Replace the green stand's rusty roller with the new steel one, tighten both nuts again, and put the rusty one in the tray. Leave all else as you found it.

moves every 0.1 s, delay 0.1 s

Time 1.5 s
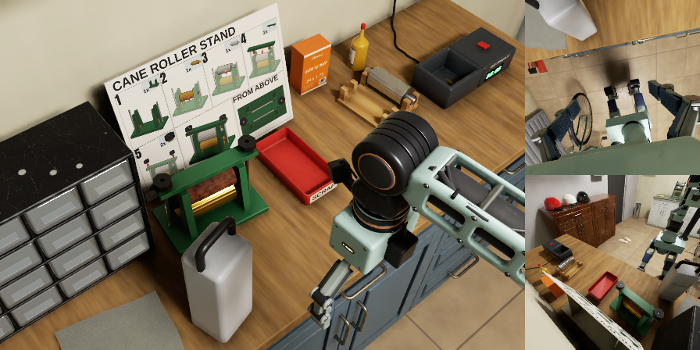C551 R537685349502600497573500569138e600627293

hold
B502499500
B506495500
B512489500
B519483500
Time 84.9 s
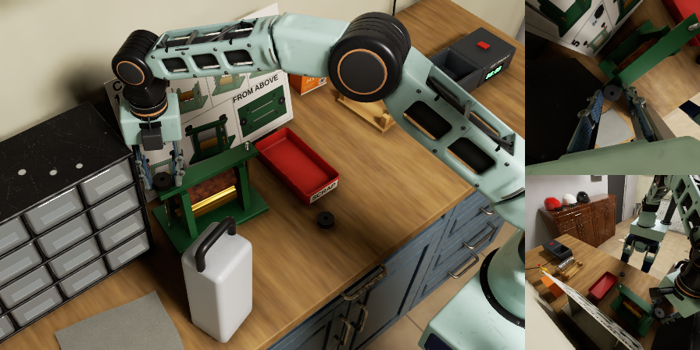C551 R456719425500600497600500495044e536622399

R500500500500548500500
R501500500500549500500
R500500500500549500500
R500500500500548500500
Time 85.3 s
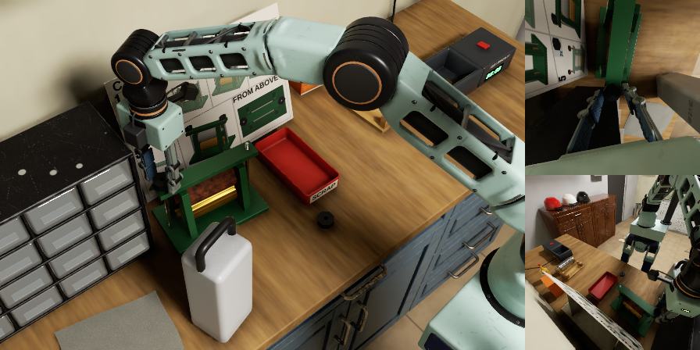C551 R454718425497600498564500423044e534622395

R500501500500547500500
R500501500501538500500
R500500500501528500500
R500500499500514500500
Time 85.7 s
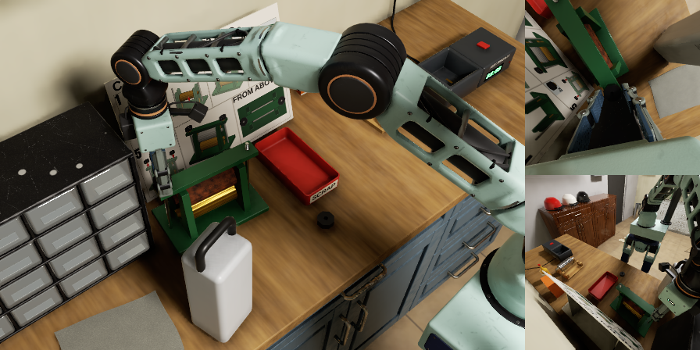C551 R454719426497600500519501402044e533622392

R500500500500505500500
hold
R500500500
R500500500500500500460
R500500500500500500460
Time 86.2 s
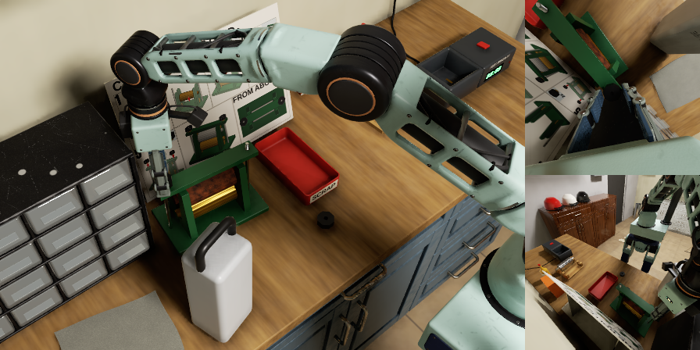C551 R454719426497600500517501401044e533622391

R500500500500500500460
R500500500500499500463
hold
hold
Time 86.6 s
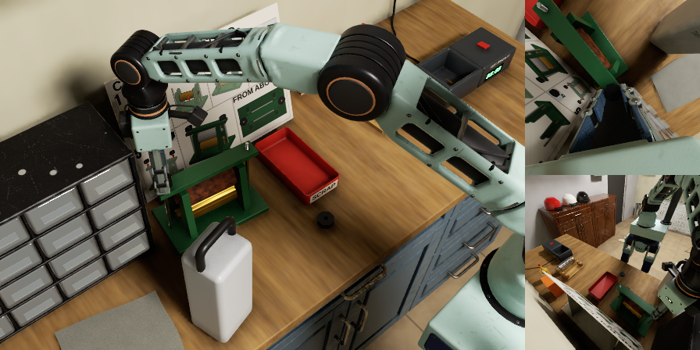C551 R454719426497600500518501402034e533622391

hold
hold
R501500499500490500500
R501500500500478500500e503500508
R501500500499466500500
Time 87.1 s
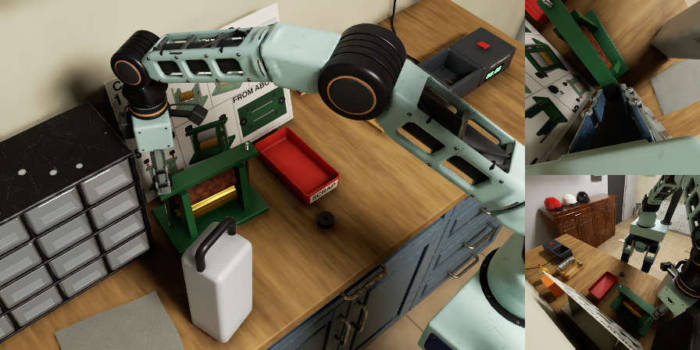C551 R454719426497600499539501408034e533622393

R501499500499456500500
R501499499500452500500
R500499500500452500500
R500499500500451499500
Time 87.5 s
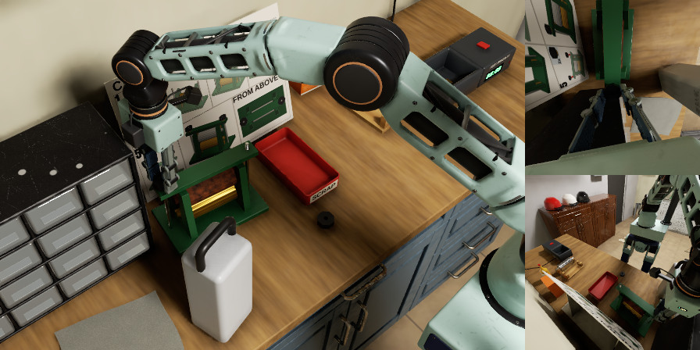C551 R455719425498600498585501448034e535622397

R500499500500451500500
R500499500500451500500
R500499500500451500500
R500499500500452500500
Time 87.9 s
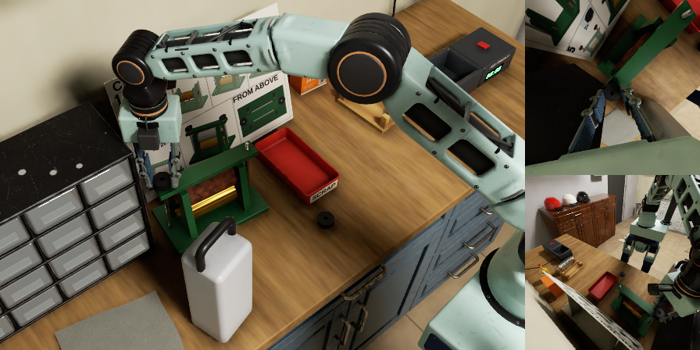C551 R457719425500600497598501518034e537622400

R500499500500451500500
R500499500500451500500
R500498500500452500500e503504511
R499498500500451500500
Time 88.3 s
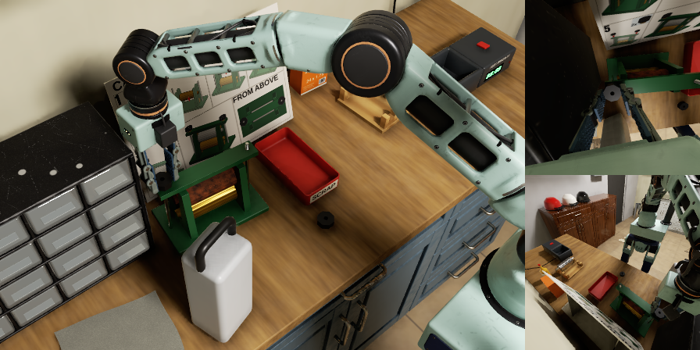C551 R458718425502600498561500579034e538624404

R499498500500451500500
R500500499500451500500
R500501500500451500500
R500500500500451500500
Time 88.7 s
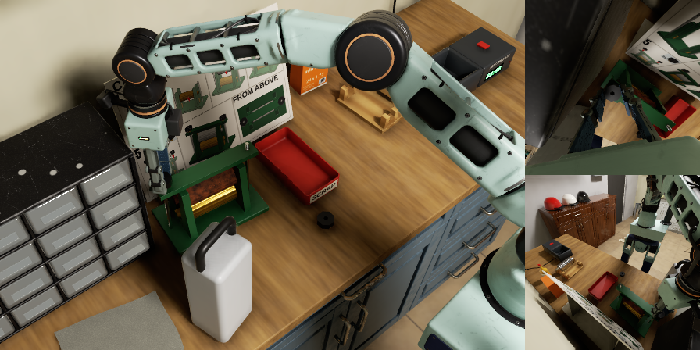C551 R458718427503600500492500600034e539625408

R500500500500451500500
R500500500500452500500
R500500500500452500500
R500500500500451500500e504505510
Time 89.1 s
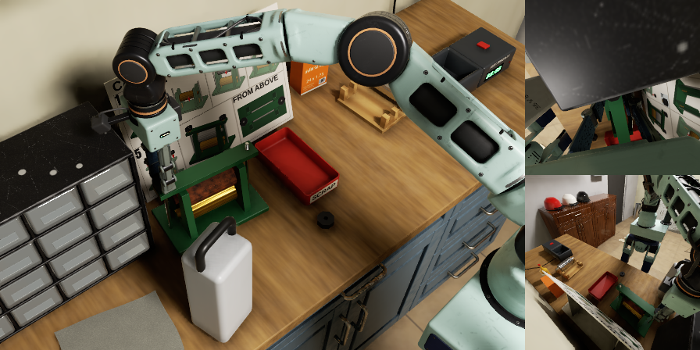C551 R457718429502600503421500562034e540627410

R500500500500451500500
R500499500500451500500
R500500500500451500500
R500500499500452500500
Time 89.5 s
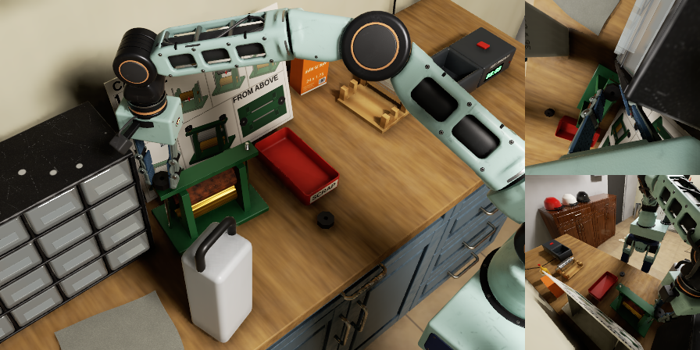C551 R456718429501600504400500502034e541629414

R500500500500452500500
R500499500499451500500
R500499500499453500500
R500499500500461500500e503506507
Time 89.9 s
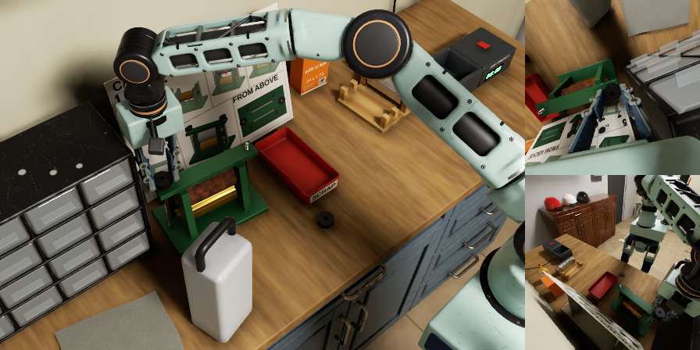C551 R454718429498600502423500436034e542631416

R501500500500472500500
R501500500500485500500
R500500500
hold
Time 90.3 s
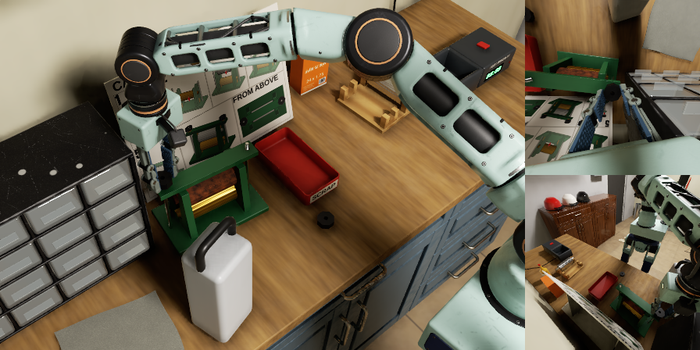C551 R454717428498600502443500418034e543632418

hold
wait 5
R500495500
R500489500
R500482499
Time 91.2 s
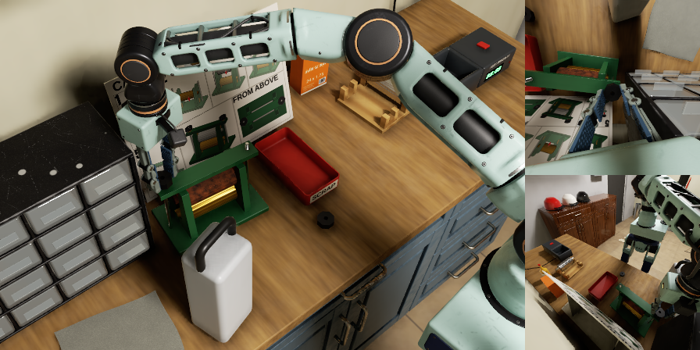C551 R454715428498600502443500418034e543631417

R503479499
R515484500500504500500
R529492501500508500500
R536498502499511500500
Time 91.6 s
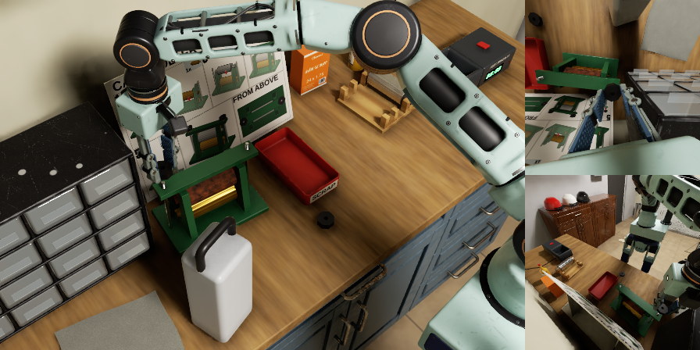C551 R460709428497600503438501422034e549624419

R536502502499512500500
R535504502499513499500
R536503502500514499500
R536502501499514499500
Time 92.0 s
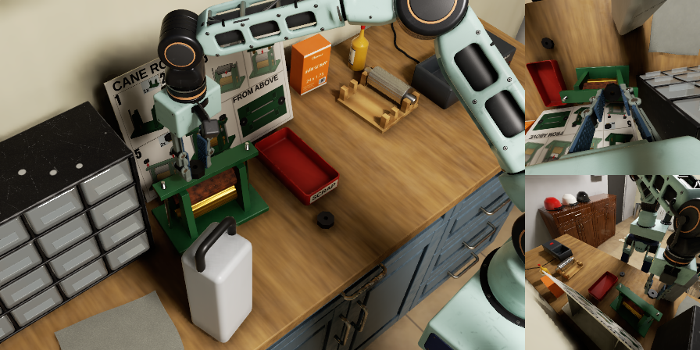C551 R474710429498600503426500433034e562613422

R536503502499513499500
R536505502500513499500
R535508500500513499500
R532514497500513500500e520490499
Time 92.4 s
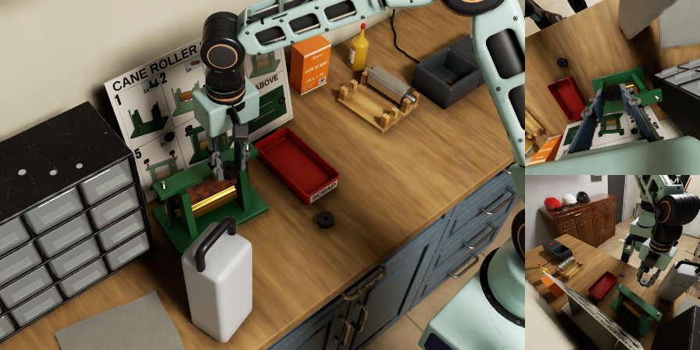C551 R492712430499600503413500451034e573605421

R528521494499513500500e514493499
R525524492499514500500e508494497
R524524490500514499500e505494497
R525524491500513499500
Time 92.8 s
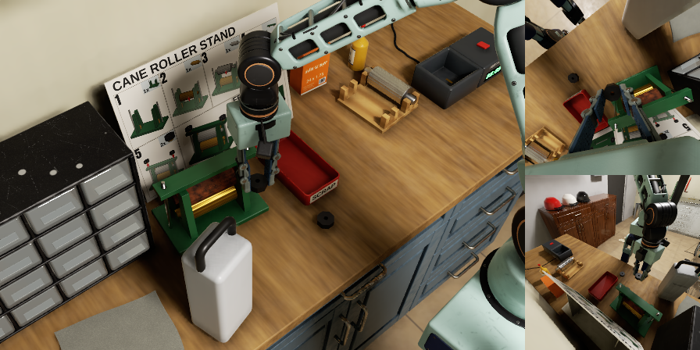C551 R503721428499600503405500468034e578602420

R525523493500513500500
R525523493500513500500
R524523492500513500500
R521526492500513500500
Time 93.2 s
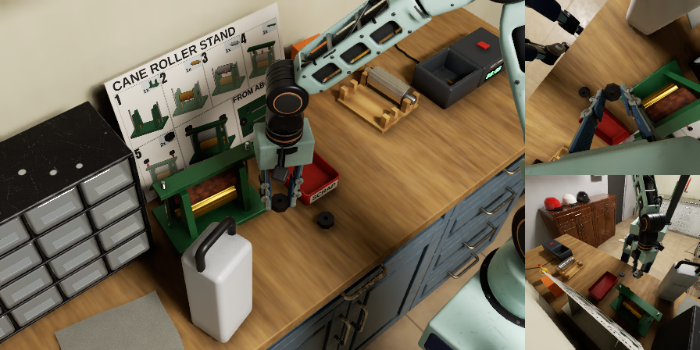C551 R515733424500600503401500490034e579600418

R518529493500513500500
R510532496500511500500
R503533498500509500500
R499530499500505499500
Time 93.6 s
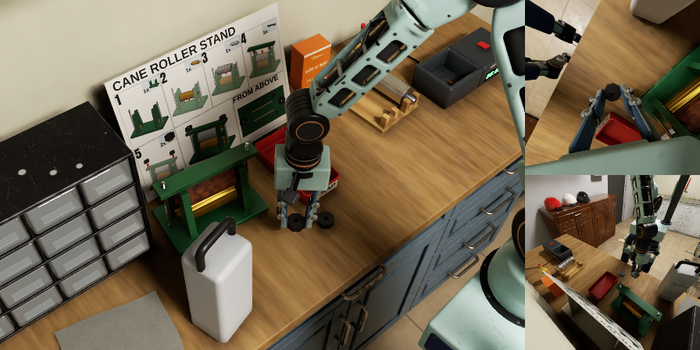C551 R521745422500600503400500505034e573604420

R499524499500502500500
R500517500
R500512500
R499508500
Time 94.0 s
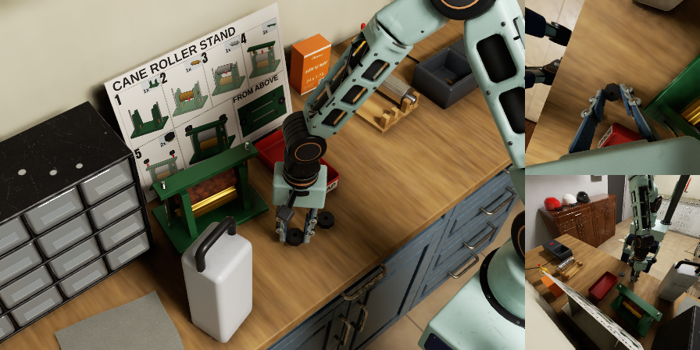C551 R520755422500600503400500509034e568609421

R500506500
R500504500
R500503500
hold
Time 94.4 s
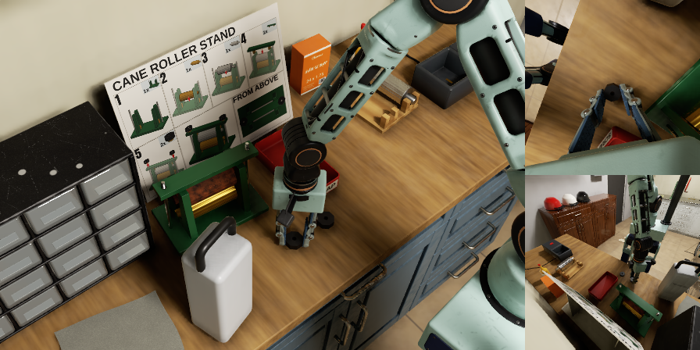C551 R520757422500600503400500509034e566610422

hold
R500500500500500500524
hold
hold
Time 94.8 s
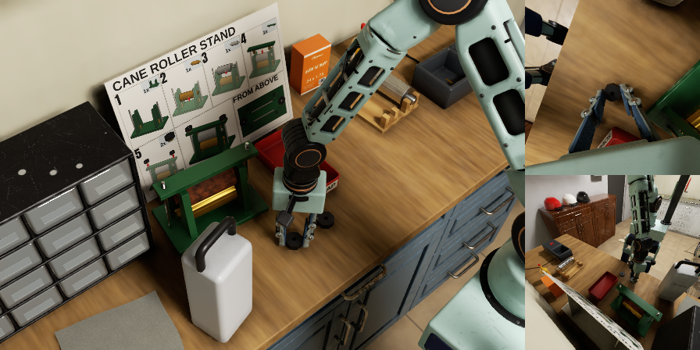C551 R520757422500600503400500509040e566610422

hold
hold
hold
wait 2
R501495500
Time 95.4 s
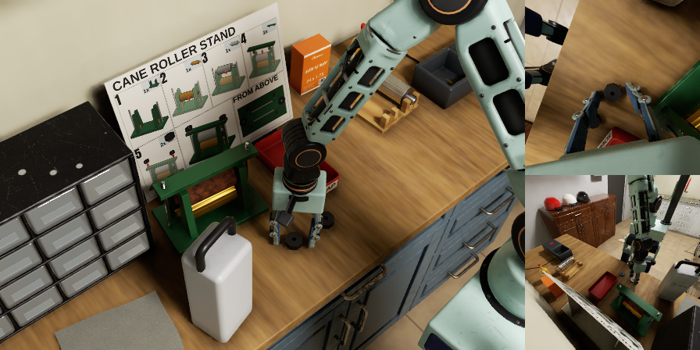C551 R520757422500600503400500509058e566610422

R501489499
R500482499
R500477500500501500500
R500471501500506500500
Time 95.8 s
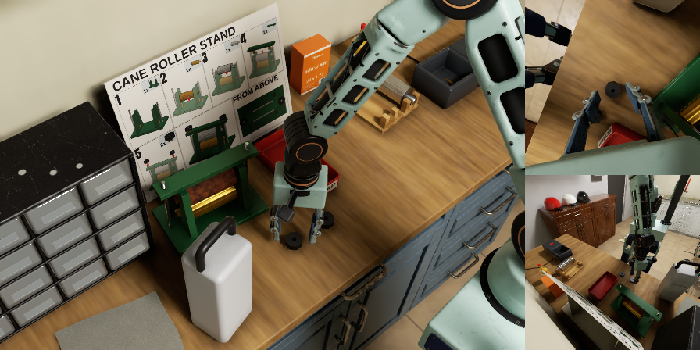C551 R520748421500600503401500510058e571606420

R499466501500511500500
R492465503500514500500
R485467506500514499500
R480471509499514499500
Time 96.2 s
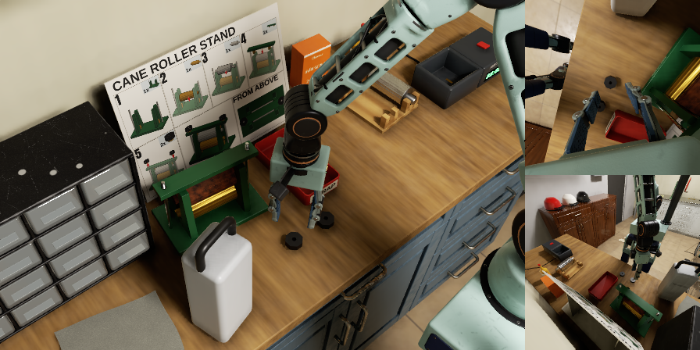C551 R518735423501600504404500528058e576598414

R477473511499514500500
R476474513500514500500
R477474512500514500500
R477475511500514500500
